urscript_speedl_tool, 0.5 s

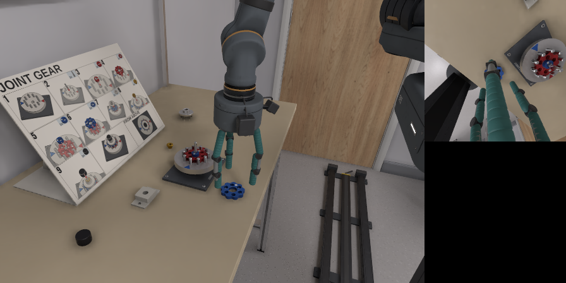R 59 414 567, 0 100 1, -94 0 34, 78. Base. Camera 464, 1 50 87, 100 -2 0

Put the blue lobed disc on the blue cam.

speedl(in_tool([0.002, -0.003, 0.019, 0.00, 0.00, -0.02]), a=5)
rq_move(123)
set_base([0.000, 0.000, 0.000])
